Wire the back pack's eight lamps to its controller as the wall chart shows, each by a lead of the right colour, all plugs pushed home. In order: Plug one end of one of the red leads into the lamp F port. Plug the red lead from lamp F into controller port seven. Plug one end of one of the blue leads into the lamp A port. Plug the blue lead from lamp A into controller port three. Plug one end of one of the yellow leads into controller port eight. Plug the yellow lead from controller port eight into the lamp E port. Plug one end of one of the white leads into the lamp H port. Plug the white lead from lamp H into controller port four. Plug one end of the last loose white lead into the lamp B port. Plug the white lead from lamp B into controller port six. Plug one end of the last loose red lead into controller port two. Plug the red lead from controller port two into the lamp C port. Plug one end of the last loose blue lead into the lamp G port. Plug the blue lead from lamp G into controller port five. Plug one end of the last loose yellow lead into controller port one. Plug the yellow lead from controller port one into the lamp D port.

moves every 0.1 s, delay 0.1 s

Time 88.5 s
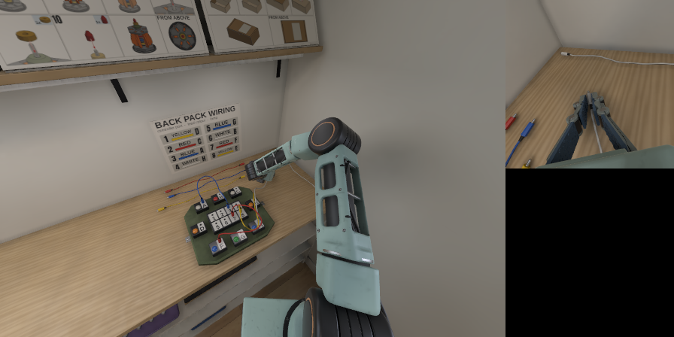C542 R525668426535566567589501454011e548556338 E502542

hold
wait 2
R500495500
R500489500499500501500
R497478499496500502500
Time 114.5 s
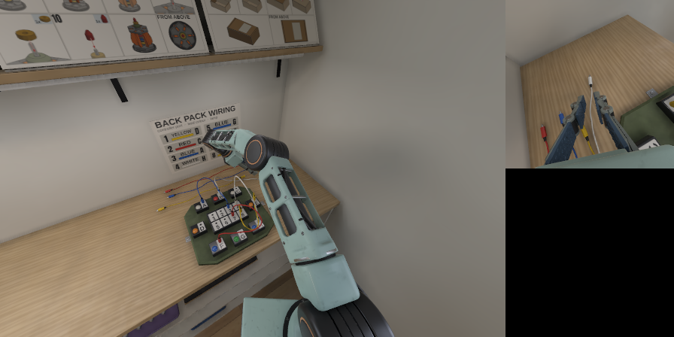C542 R500657417565574518526501403021e506571339 E502542

R502505500
R501502500
hold
hold
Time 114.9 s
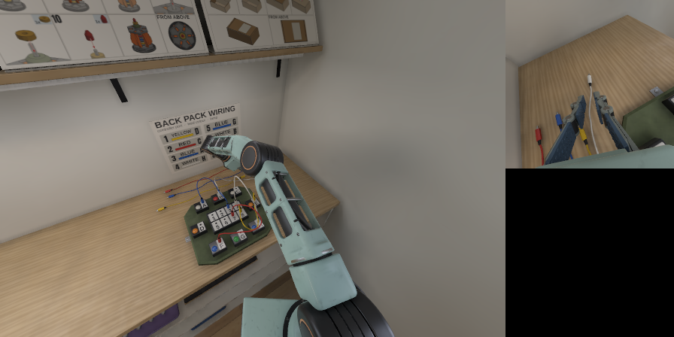C542 R501658417566573518526501403021e505571340 E502542

R505502501501500498500
R512504502501501496500
R521508504501501493500
R527511505502501491500
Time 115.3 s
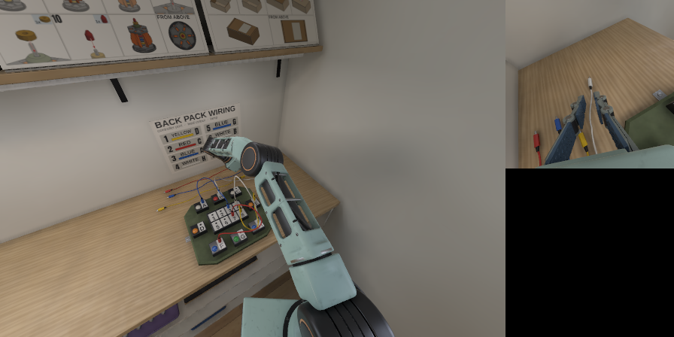C542 R506660418570569519525501403021e505573340 E502542

R529512504503501490500e503515505
R526511504503501490500
R520512503502501493500
R511512502
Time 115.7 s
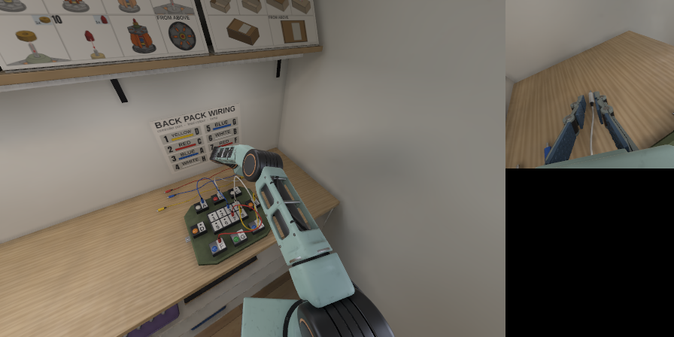C542 R517665419579558519523501403021e506580341 E502542

R505509501500500499500
R503506501
hold
R500500500
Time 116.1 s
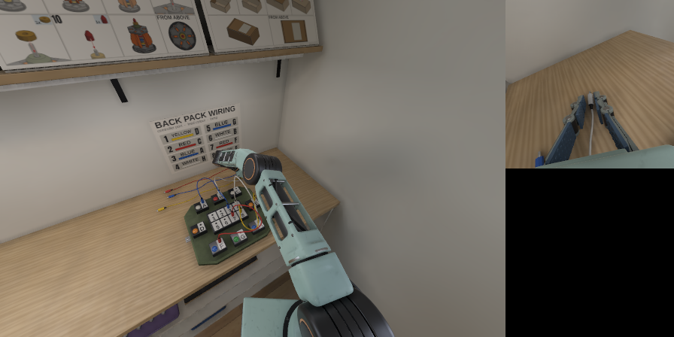C542 R519668420579558519523501403021e506583342 E502542

hold
hold
R500500500500500500479
hold
hold
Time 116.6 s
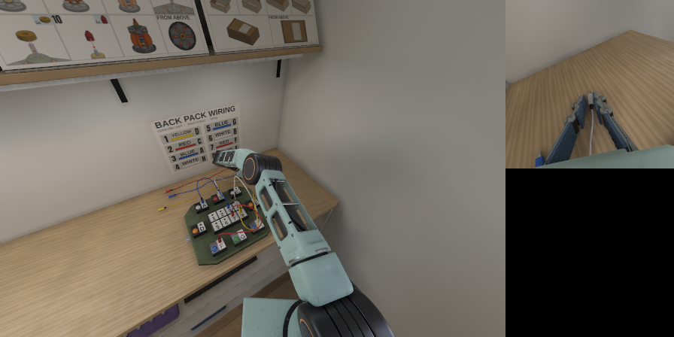C542 R519668420579558519523501403012e506582342 E502542

hold
hold
hold
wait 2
R500495500
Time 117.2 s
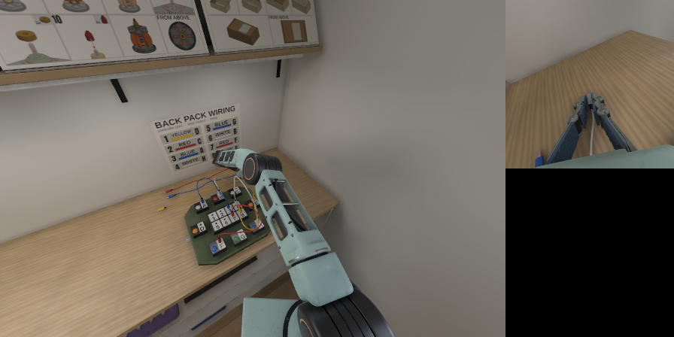C542 R519668420579558519523501403011e506582342 E502542

R500489500
R499479499500503503500
R499472497500507507500
R497466496500512512500
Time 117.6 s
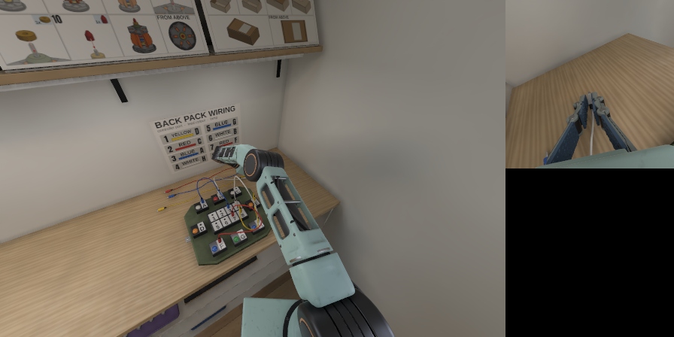C542 R518658419576563515517503401011e508576341 E502542

R496465494500516516500
R496467493501519518500
R496472493503519518500
R495477493504519518500
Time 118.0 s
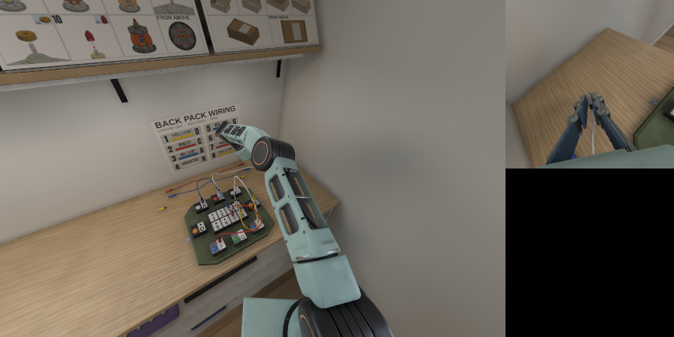C542 R516644416559581499489507401011e515567341 E502542

R494479493505519517500
R494481492506520517500e528478497
R493483492507520516500e531477495
R492483492508520515500
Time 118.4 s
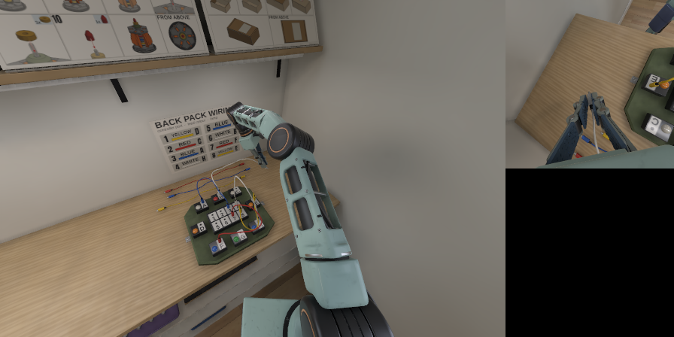C542 R512636413536593494458511410011e526557339 E502542

R491482491509520515500
R490483490509519514500
R489483490510519513500
R487483490511520511500
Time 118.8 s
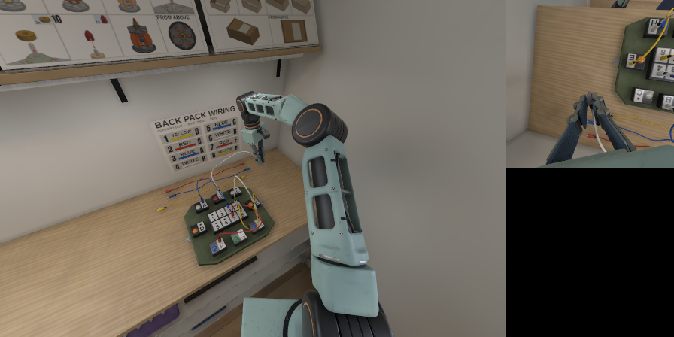C542 R508629410518598500434512426011e538543332 E502542

R486482489511521510500
R485481488511522509500
R484480487511522507500
R482479484510522506500
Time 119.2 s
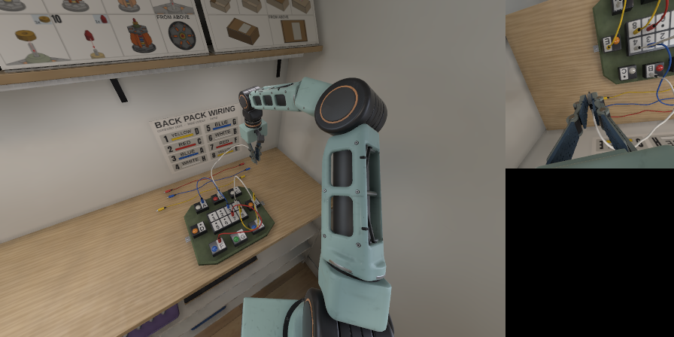C542 R502621405508599514413513453011e542528320 E502542

R481479483510523505500
R480479481510523504500
R477479478509523503500e484478472
R477481476508524502500e481482474
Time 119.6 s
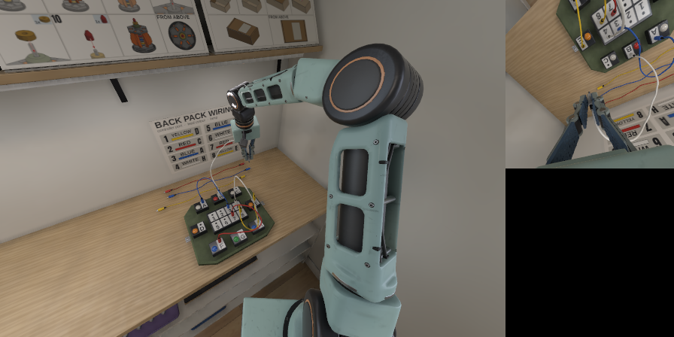C542 R492610395509596527401512493011e536516306 E502542

R478484474508525501500e478485476
R477487472508525500500e477488478
R477490469508525499500e477492482
R479496467507526498500e478496487
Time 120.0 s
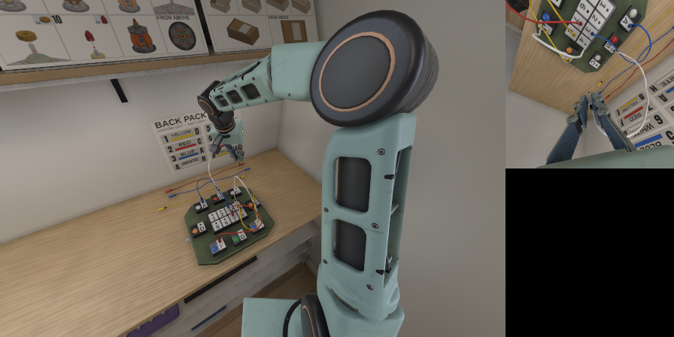C542 R485605384519592533404511527011e527511297 E502542

R481501465507526498500e478499493
R481509463507526498500
R482516463507525497500
R483526464506525496500
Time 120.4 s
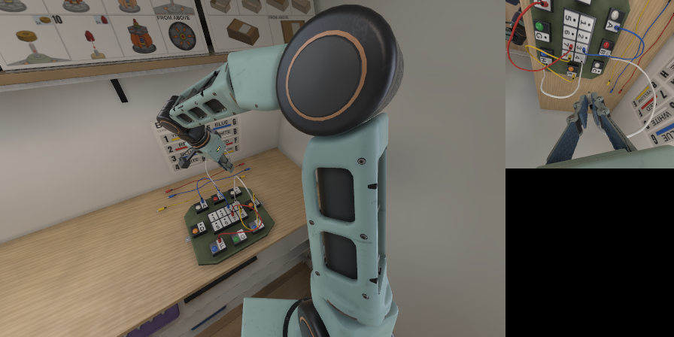C542 R477608368535588532422509562011e516512295 E502542

R484533466505524496500
R487536471504520497500
R491536477503516497500
R494537482502513498500
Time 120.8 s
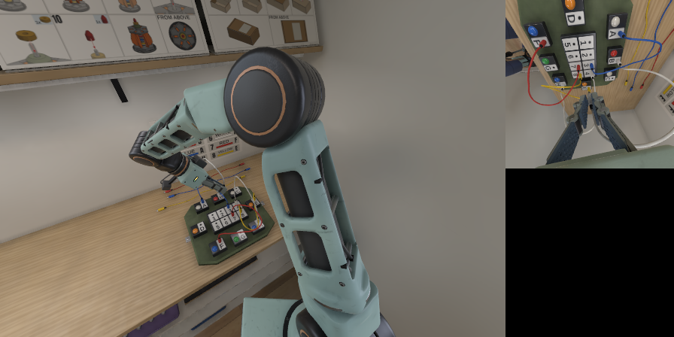C542 R471625353550583524447508584011e503520302 E502542

R495536487502509499500
R496535489502508499500e483519513
R496534489502507499500e483520513
R497531491501506499500e484519511
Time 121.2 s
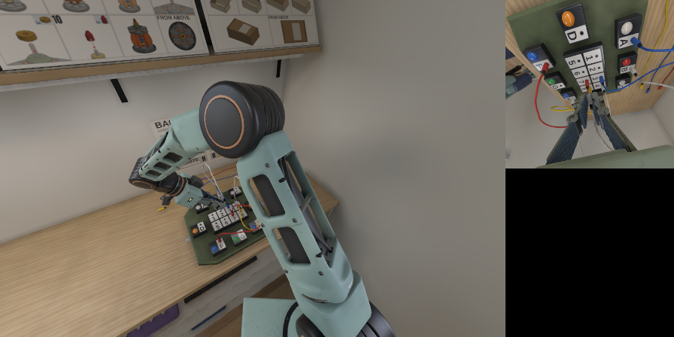C542 R470639348555581521456506590011e494528307 E502542

R498525494500504499500
R499520497500502500500
R499516499
R500511500
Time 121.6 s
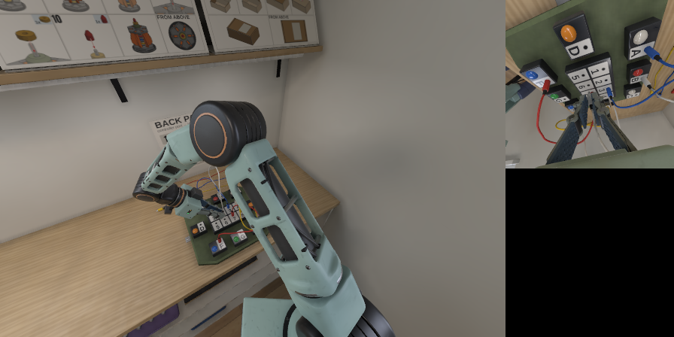C542 R469648346556580519460506591011e490534310 E502542

R500506500
hold
R500501500
hold
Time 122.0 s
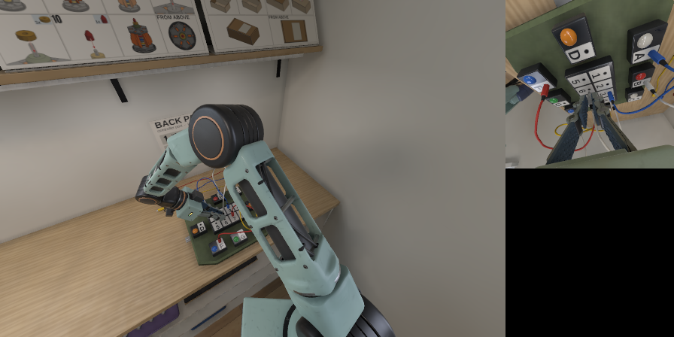C542 R469650346556581519460506591011e489534310 E502542

hold
R500502500501500499500
R500504501502500499500
R499507501
